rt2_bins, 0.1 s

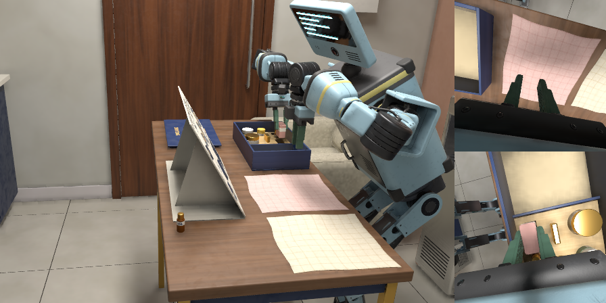R 355 -74 87, -1 34 -94, 100 1 0, 25. L 406 254 141, 0 0 -100, 0 100 0, 28. Base. Camera 863 1486 589, -18 -92 -35, -98 18 4

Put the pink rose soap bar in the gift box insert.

0 128 128 124 128 128 128 255 128 128 128 128 128 128 190 128 128 128
